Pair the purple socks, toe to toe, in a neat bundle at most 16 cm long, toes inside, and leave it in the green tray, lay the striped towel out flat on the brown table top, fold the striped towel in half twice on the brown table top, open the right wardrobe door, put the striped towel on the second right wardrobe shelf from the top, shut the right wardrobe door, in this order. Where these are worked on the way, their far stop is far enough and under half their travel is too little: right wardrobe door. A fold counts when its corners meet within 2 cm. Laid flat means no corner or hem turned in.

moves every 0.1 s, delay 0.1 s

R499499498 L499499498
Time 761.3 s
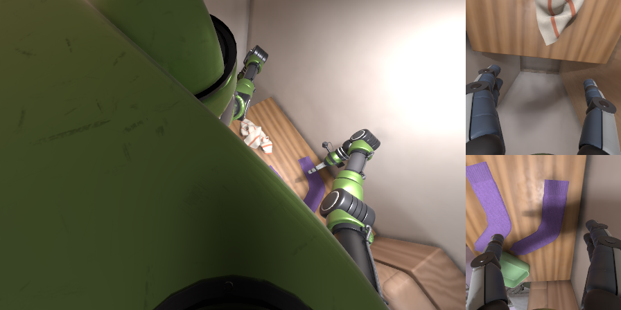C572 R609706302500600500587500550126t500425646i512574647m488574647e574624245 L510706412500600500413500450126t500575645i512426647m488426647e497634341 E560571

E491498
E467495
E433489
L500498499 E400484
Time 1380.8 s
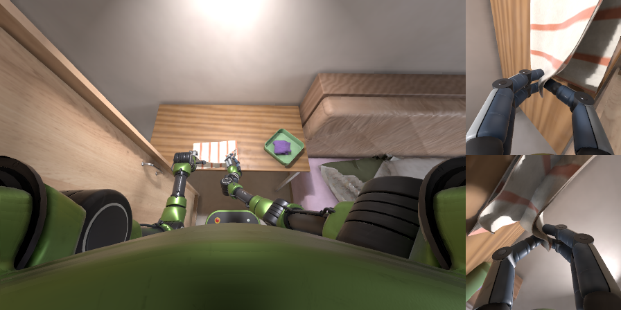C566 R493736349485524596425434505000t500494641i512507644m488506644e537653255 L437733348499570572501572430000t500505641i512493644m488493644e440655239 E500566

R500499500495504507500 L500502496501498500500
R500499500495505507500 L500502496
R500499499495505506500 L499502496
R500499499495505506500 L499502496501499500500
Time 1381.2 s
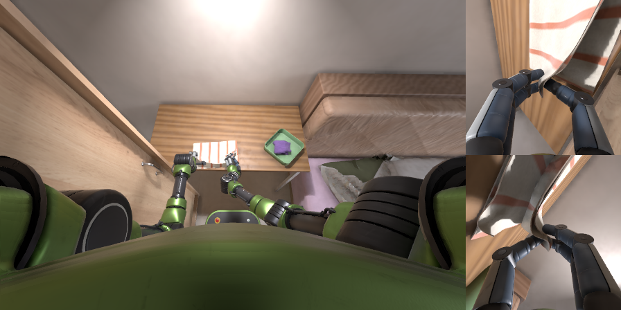C566 R493736349487528595431429512000t500494641i512507644m488506644e538653254 L437734347498569572502572431000t500505641i512493644m488493644e440655238 E500566

R501499499495504506500
R501499499496504507500 L500501496501499500500
R501499499496504507500 L500501497
R501499499496504507500 L500501496501498500500
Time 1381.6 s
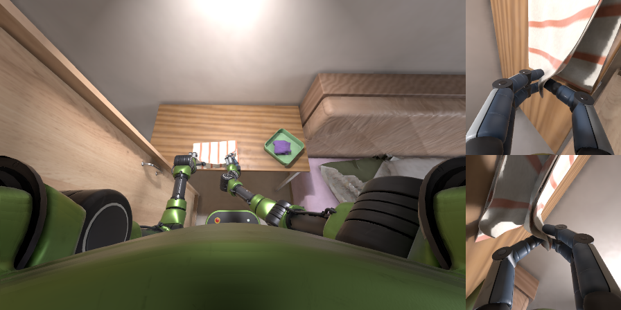C566 R493736349490532594436425519000t500494641i512507644m488506644e539654254 L436734347497568573503573432000t500505641i512493644m488493644e440655237 E500566

R501499499495504506500 L500501496
R501499499495504506500 L500502496
R500499499495504506500 L500502497501499500500
R501499499495505507500 L500502497
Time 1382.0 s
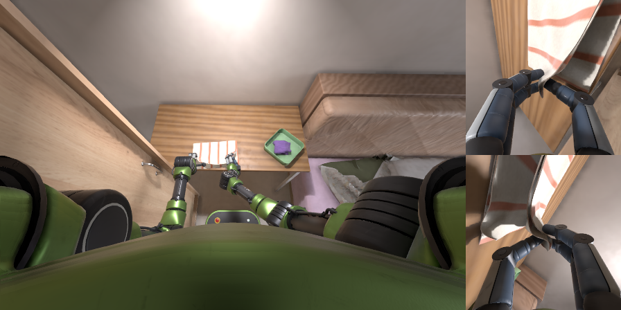C566 R494736349492536593442422525000t500494641i512507644m488506644e540654253 L436735346496568573504573432000t500505641i512493644m488493644e440654236 E500566

R500499499495505507500 L500502497501499500500
R501499499495504507500 L500501496501499500500
R500499499495504507500 L500501496
R501499499495504507500 L500501496501499500500
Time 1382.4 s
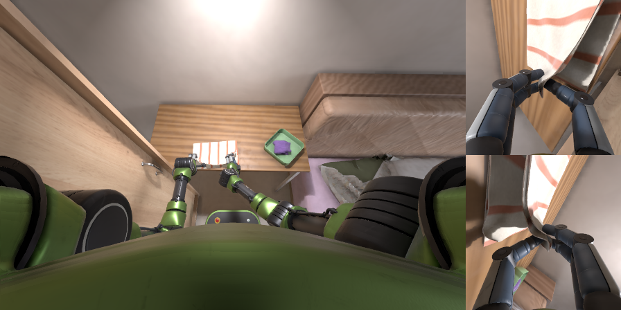C566 R494736349493541591450420532000t500494641i512507644m488506644e541654253 L436736345495567574505574433000t500505641i512493644m488493644e440654235 E500566

R501499499495504507500 L500501497
R501500499496504506500 L500502497
R501500498496504506500 L501502497
R501500498496505506500 L500502497
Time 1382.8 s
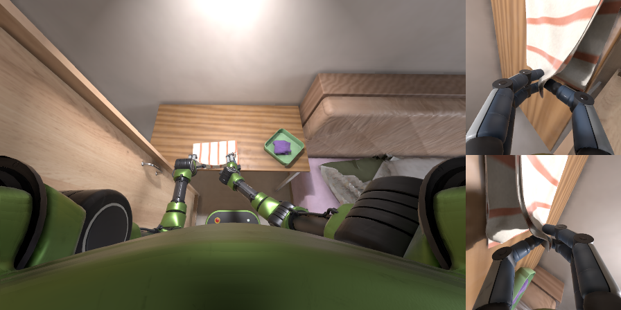C566 R494736349494545589457418539000t500494641i512507644m488506644e542654253 L436736344495567574505574433000t500505641i512493644m488493644e440654234 E500566

R500499498495505507500 L500502497
R500499499495505507500 L500502496
R500499500495504507500 L500503496
R500499500495504507500 L500503496
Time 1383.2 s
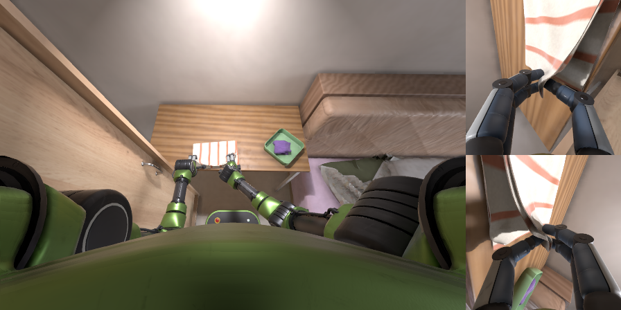C566 R494737349496549587465418545000t500494641i512507644m488506644e542654252 L436737344495567574505574433000t500505641i512493644m488493644e440654234 E500566

R500499499495504506500 L499503497
R501499498495504506500 L500503497
R501499498495504506500 L500503497
R501500498495504507500 L500503497
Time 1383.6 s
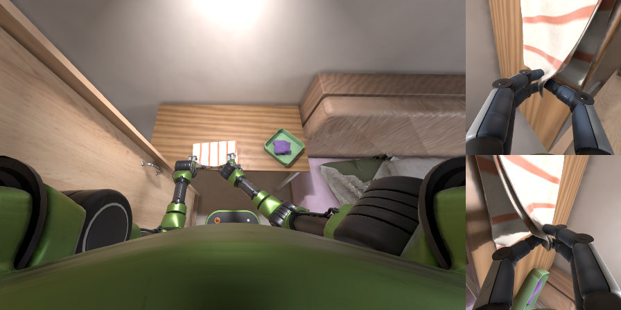C566 R494737349496554584473418551000t500494641i512507644m488506644e543654253 L436738343495567574505574433000t500505641i512493644m488493644e440654234 E500566

R500500498495504507500 L500503498
R500500498495505507500 L499502498
R500499499496505507500 L499502497
R501500499496505507500 L499502497
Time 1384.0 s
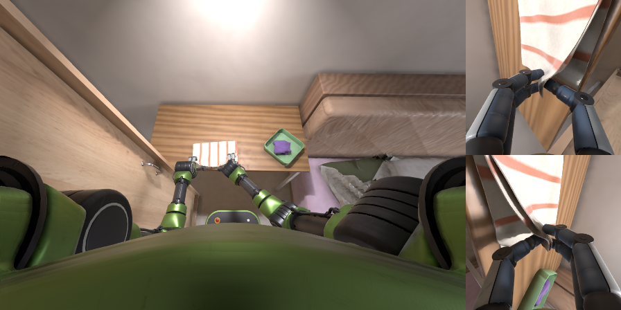C566 R494737348496558581481420556000t500494641i512507644m488506644e543654252 L435739342495567574505574433000t500505641i512493644m488493644e440654234 E500566

R501500499495504507500 L500504497
R501500498495504506500 L500504497
R501500498495504506500 L500504497
R501501499495503505500 L499503497
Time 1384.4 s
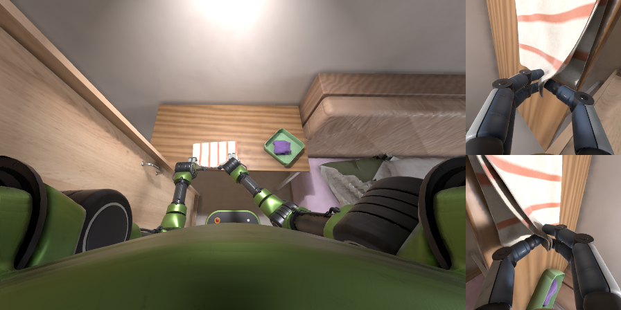C566 R494737348495562579490421561000t500494641i512507644m488506644e544654252 L435741342495567574505574433000t500505641i512493644m488493644e440654234 E500566

R501503499494503504500 L499503497
R501508497493502502500 L500503497
R501513494492501501500 L501503497
R501517492491500500500 L501502497
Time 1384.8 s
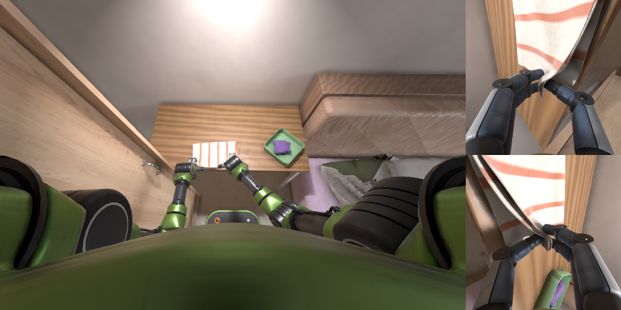C566 R494739347495566575495425566000t500494641i512507644m488506644e543654254 L435742341495567574505574433000t500505641i512493644m488493644e441654234 E500566

R501519492492500500500 L501502497
R501516493493500500500
R501512495495500500500
R501507496
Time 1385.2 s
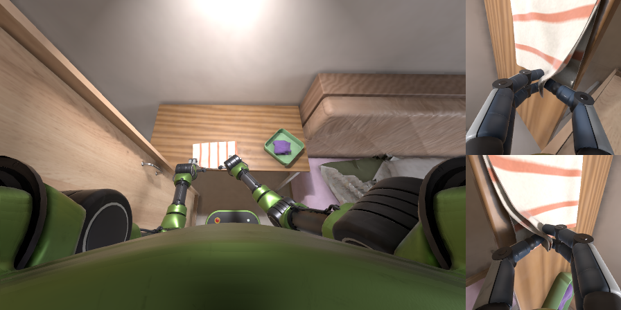C566 R494744345495572569495431572000t500494641i512507644m488506644e542654256 L435743340495567574505574433000t500505641i512493644m488493644e441654233 E500566

R501504497498500500500
hold
hold
L500499499
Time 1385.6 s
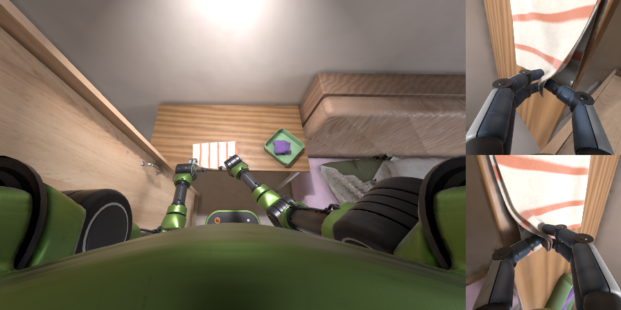C566 R494746344495574567495433574000t500494641i512507644m488506644e541653257 L435743340495567574505574433000t500505641i512493644m488493644e441654233 E500566

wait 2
R501499499 L501501498500500501500
R502499498 L501502497
R503499497 L501503496
R504500496 L501504496
R504500496 L502504496
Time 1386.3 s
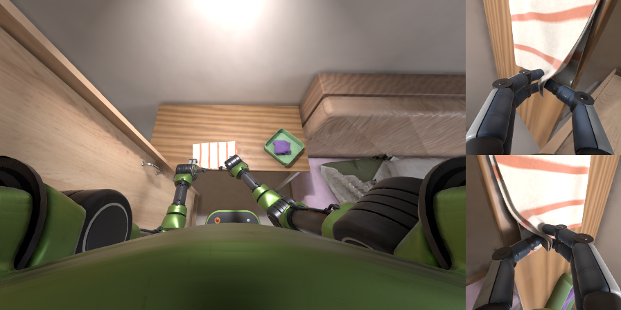C566 R495746344495574567495433574000t500494641i512507644m488506644e541653257 L435743340494567574505574433000t500505641i512493644m488493644e440654233 E500566

R504500495 L503504496
R504500496 L503504496
R505500496 L503504496
R505499496 L503503495
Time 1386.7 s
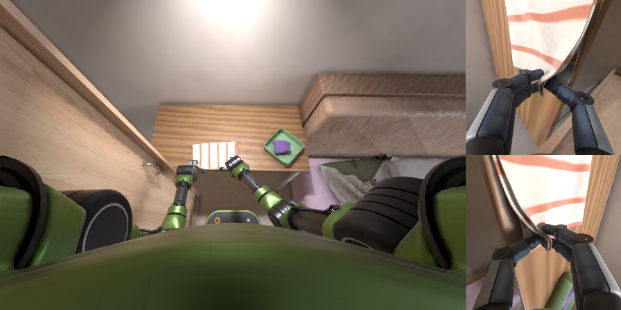C566 R496746343495574567495433574000t500494641i512507644m488506644e542654256 L436745339494567574504574433000t500505641i512493644m488493644e440654233 E500566

R504499496 L503503496
R504499497 L503503496
R504500497 L502503496
R504501497 L502503496
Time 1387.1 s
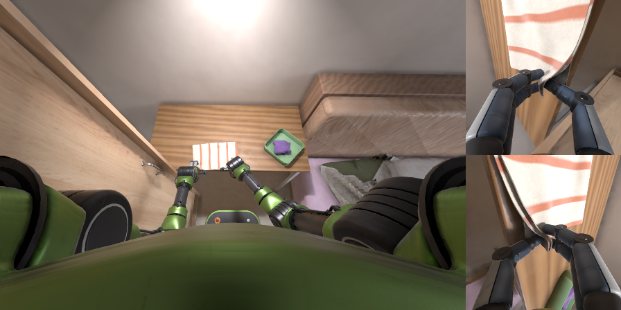C566 R497746342495574567495433574000t500494641i512507644m488506644e543654255 L437746338494567574504574433000t500505641i512493644m488493644e440654233 E500566

R503502497 L502503497
L502502498
hold
R501500498
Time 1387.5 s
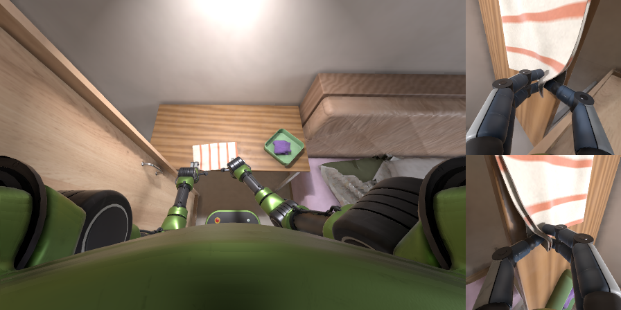C566 R498746342495574567495433574000t500494641i512507644m488506644e544654254 L437747337494567574504574433000t500505641i512493644m488493644e440654232 E500566

hold
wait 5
R500497500 L500497500
R500494501501501500500 L500493502499501500500
R500490503501502500500 L499488504498503500500
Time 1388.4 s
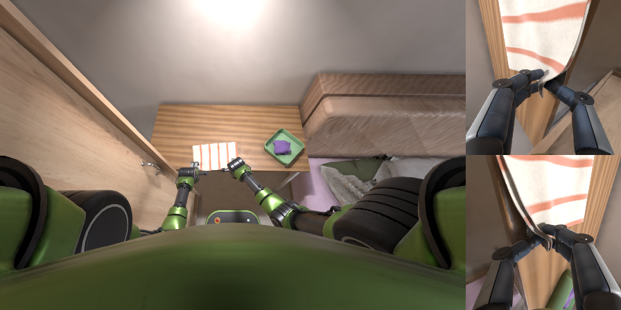C566 R498746342495574567495433574000t500494641i512507644m488506644e544654254 L437747337494567574504574433000t500505641i512493644m488493644e440654233 E500566

R500486504502503500500 L499484507497504500500
R499482507503504501500 L499481509497504500500
R499481508503505501500 L499479511497504500500
R499480510503504500500 L499479512497504500500
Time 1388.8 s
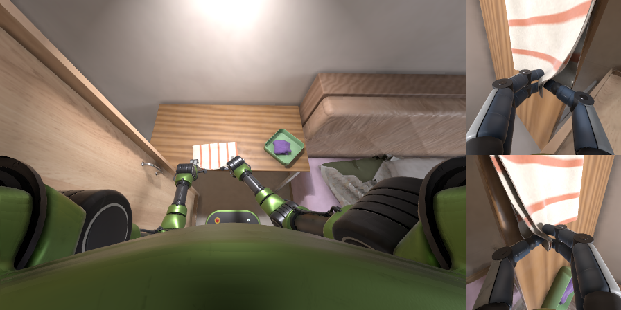C566 R498742343497573569497431573000t500494641i512507644m488506644e544654253 L437742339497569572502572431000t500505641i512493644m488493644e440654233 E500566

R500480511502503500500 L499478513
R499479513502502500500 L499477514499502500500
R499479514 L499477515
R499479514 L499477515
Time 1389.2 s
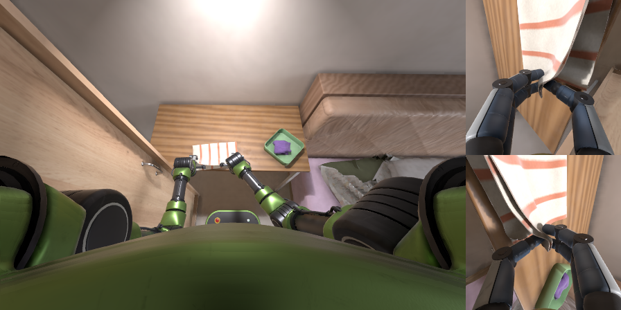C566 R498736347500571570500430571000t500494641i512507644m488506644e544654253 L437736344500571571500571429000t500505641i512493644m488493644e440654235 E500566

R499480514 L499477515
R499480515 L498478516
R499480515 L498479517
R499479516 L498480518
